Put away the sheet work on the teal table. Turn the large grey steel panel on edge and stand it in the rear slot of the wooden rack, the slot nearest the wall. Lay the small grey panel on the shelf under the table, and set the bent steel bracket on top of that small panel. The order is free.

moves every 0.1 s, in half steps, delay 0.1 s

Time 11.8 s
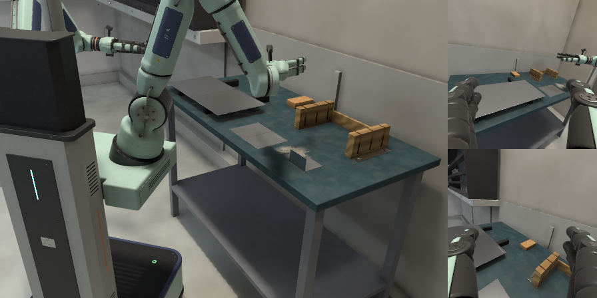C526 R544587596525507597597493476152t500408677i515590678m485590678e474510528 L409594681600507495497477403152t500592677i515409678m485409678e325524626

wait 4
Re501500510
hold
hold
Re501500510
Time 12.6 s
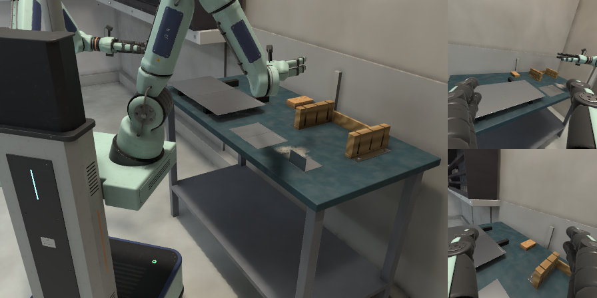C526 R544587596525507597597493475152t500408677i515590678m485590678e474510530 L409594681600507495497477403152t500592677i515409678m485409678e325524626

hold
hold
Re501500510
hold
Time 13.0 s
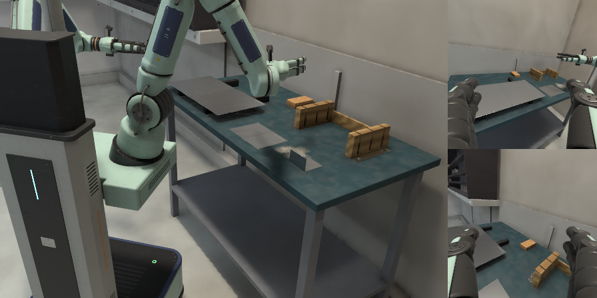C526 R544587597525507597597493476152t500408677i515590678m485590678e474510531 L409594681600507495497477403152t500592677i515409678m485409678e325525626

hold
Re501500510
hold
Re502500512
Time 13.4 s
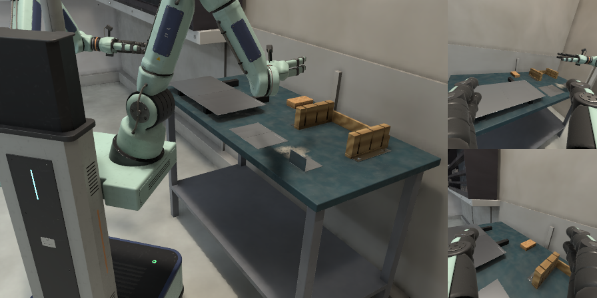C526 R544587596525507597597493475152t500408677i515590678m485590678e474510533 L409594681600507495497477403152t500592677i515409678m485409678e325525625

hold
Re502500512
hold
Re502500512
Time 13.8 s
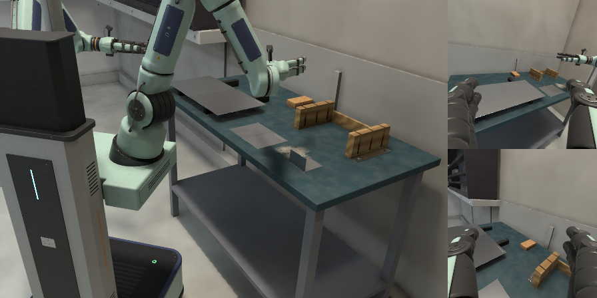C526 R544587596525507597597493475152t500408677i515590678m485590678e475510535 L409594681600507495497477403152t500592677i515409678m485409678e325524626

hold
Re502500512
R499504511497500499500t500504500i500496500m500496500 L496500501503500503500t500496500i500504500m500504500
R498512526494502494500t500507500i500493500m500493500e494498521 L490500501508500506500t500493500i500508500m500508500
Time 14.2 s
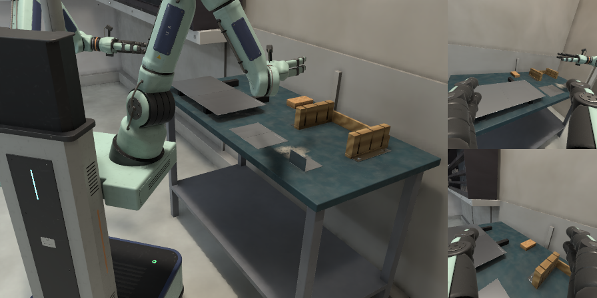C526 R544587597525507597597493475152t500408677i515590678m485590678e475510538 L409594681600507495497478403152t500592677i515410678m485410678e325524625

R494522552488502489500t500510500i500491500m500491500e489498525 L480500504514502510500t500490500i500510500m500510500
R494532578481502485500t500510500i500490500m500490500e484496528 L470502505522502516500t500490500i500510500m500510500
R491538595475502483500t500509500i500490500m500490500e480494530 L465504507528502520500t500491500i500510500m500510500
R486540599475504481500t500507499i500490499m500490499e479494532 L464502505530502522500t500493500i500510500m500510500
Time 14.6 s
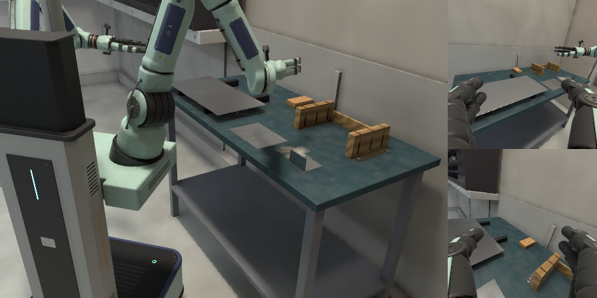C526 R543593609527514595595482476134t500421677i515578679m485578679e473510542 L404595682599516496498489401134t500580677i515423678m485423678e323522621

R478540600473506481500t500506499i500490499m500490499e474494536 L465502507528502522500t500494500i500510500m500510500
R471538600473506481500t500506500i500490500m500490500e469494541 L463504508529502524500t500494500i500511500m500511500
R464536598472506480500t500507500i500489500m500489500e464494552 L462504506529502524500t500493500i500511500m500511500
R459536595472506480500t500508500i500489500m500489500e453498574 L464504505530502522500t500493500i500511500m500511500
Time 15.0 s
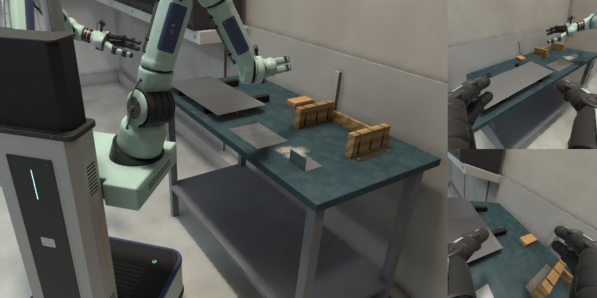C526 R539601630532527591591465478113t500429677i515565678m485565678e469509549 L396596684594533500496510401113t500571677i515436678m485436678e319518614

R455534588475504481500t500508500i500489500m500489500e431502598 L466504505528502520500t500492500i500511500m500511500
R452532579476504485500t500508500i500489500m500489500e409508614 L468504506525502519500t500492500i500511500m500511500
R449528571478504484500t500508500i500488500m500488500e393516612 L470502505523502520500t500491500i500511500m500511500
R446526568480504483500t500509500i500488500m500488500 L472502505523502520500t500491500i500511500m500511500
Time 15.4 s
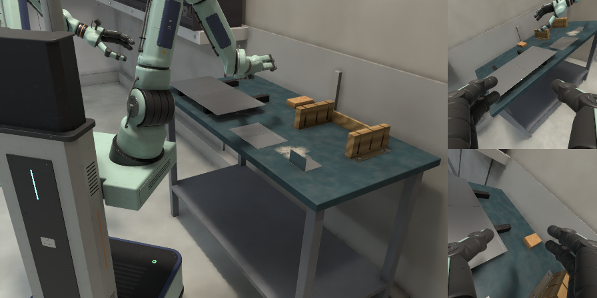C526 R530608647538537585585450483090t500439677i515551678m485551678e453511570 L389598685589545507492529404090t500562677i515449678m485449678e316515607

R444526567480504483500t500509500i500488500m500488500 L472502503523500520500t500491500i500512500m500512500
R439524564478504484500t500509500i500489500m500489500 L472504503523502518500t500491500i500512500m500512500
R431522558478502484500t500509500i500489500m500489500e371544556 L470504504525502519500t500491500i500512500m500512500
R424524556478502484500t500510500i500489500m500489500e367550543 L468504504526502521500t500490500i500512500m500512500
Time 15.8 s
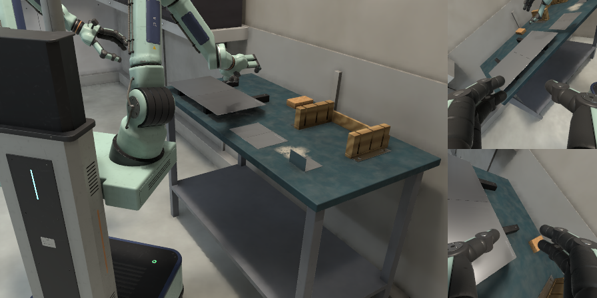C526 R518613661545544578578439490065t500450677i515537678m485537678e427519586 L383599686582555514487543411065t500550677i515463678m485463678e312513601

R417526556477504482500t500511500i500495500m500495500e359560533 L468502504528500520500t500489500i500506500m500506500
R408528555477504480500t500511500i500495500m500495500e359566518 L466504505528500522500t500489500i500506500m500506500
R403528544477504480500t500511500e366566501 L466506505528502522500t500489500
R402526534475504483500t500501500i500498500m500498500e370570489 L466504505528502522500t500489500
